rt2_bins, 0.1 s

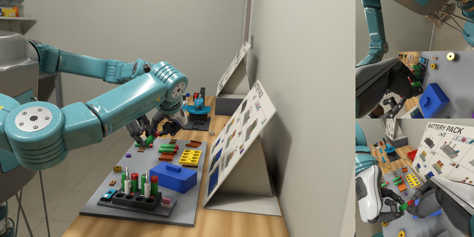R 530 -4 157, -57 37 -73, 77 55 -31, 5, tips 15 31 124, 16 59 125, 6 44 67. L 493 19 122, 43 -25 -87, 50 86 0, 7, tips 15 -31 125, 15 -62 126, 6 -45 64. Camera 611 -827 442, -3 96 -28, 100 4 2

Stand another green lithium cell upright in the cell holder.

0 128 128 128 128 128 128 255 128 128 128 128 128 128 128 128 128 128 128 128 128 128 128 229 128 128 128 128 126 128 128 128 128
